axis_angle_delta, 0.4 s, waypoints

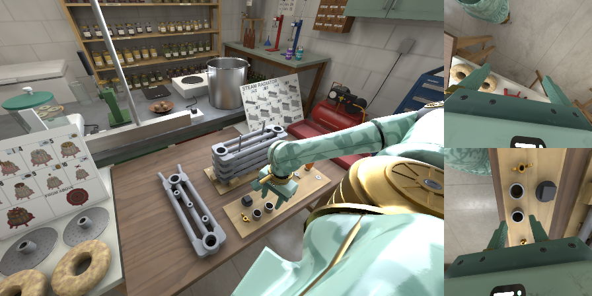R 247 -419 59, 0 0 -100, 100 -8 0, 46. L 298 399 289, -1 -1 -100, -1 100 -1, 110. Base. Head -46 40. Camera 137 -61 579, 53 -55 -65, -72 -69 0

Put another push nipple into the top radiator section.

right position: -0.1 -0.1 -3.5; rotation: 0.48 -0.52 -0.70 0.2
left position: 0.0 0.0 0.0
base: 0.0 0.0 0.0
